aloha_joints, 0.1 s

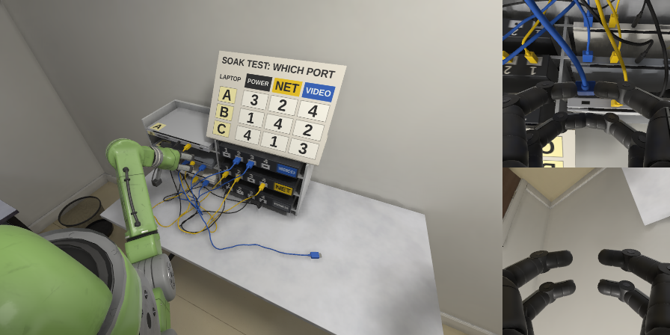R joints 26 -13 81 77 46 -136 -34, 510 -434 1101, 51 -35 -79, 57 82 0, 24, tips 19 -21 130, 18 20 131, -18 20 130, -18 -20 131. L joints 47 -5 66 63 68 -105 -94, 563 503 1032, 77 -2 -64, 1 100 -1, 14, tips 20 14 130, 18 -16 130, -18 -5 129, -18 5 130. Torso joints 677. Base. Head 25 41. Camera 109 36 1532, 68 32 -66, 42 -91 0
[0.822, -0.083, 1.158, 1.106, 1.191, -1.828, -1.640, 0.11, 0.020, 0.014, 0.130, 0.018, -0.016, 0.130, -0.018, -0.005, 0.129, -0.018, 0.005, 0.130, 0.461, -0.228, 1.416, 1.342, 0.804, -2.381, -0.585, 0.19, 0.019, -0.021, 0.130, 0.018, 0.020, 0.131, -0.018, 0.020, 0.130, -0.018, -0.020, 0.131, 0.677, 0.000, 0.000, 0.000, 0.434, 0.721]

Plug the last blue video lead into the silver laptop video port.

[0.779, -0.017, 1.078, 1.069, 1.118, -1.719, -1.689, 0.00, 0.019, -0.004, 0.118, 0.018, 0.011, 0.112, -0.018, 0.019, 0.111, -0.018, -0.019, 0.110, 0.461, -0.229, 1.416, 1.342, 0.803, -2.381, -0.585, 0.19, 0.019, -0.021, 0.130, 0.018, 0.020, 0.131, -0.018, 0.020, 0.130, -0.018, -0.020, 0.131, 0.677, 0.000, 0.000, 0.000, 0.433, 0.722]
